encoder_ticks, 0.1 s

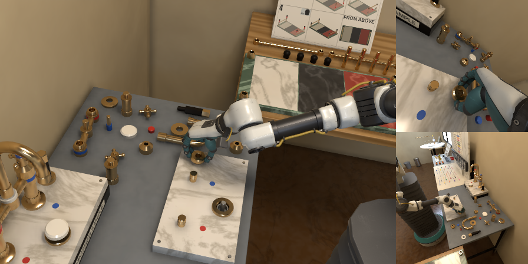R joints -21 49 95 17 -44 51, 355 -530 54, 1 0 -100, 86 -51 1, 37, tips 14 21 124, 24 73 126, 6 73 125, -10 43 55, -22 42 50. Torso joints 453. Base. Camera 504 299 938, -12 -72 -69, -99 9 8
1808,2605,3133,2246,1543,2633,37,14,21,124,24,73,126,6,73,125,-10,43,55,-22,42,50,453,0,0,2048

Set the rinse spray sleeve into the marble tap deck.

1814,2594,3124,2242,1546,2624,22,16,35,121,22,65,124,6,66,123,-10,43,55,-21,42,50,453,0,0,2048
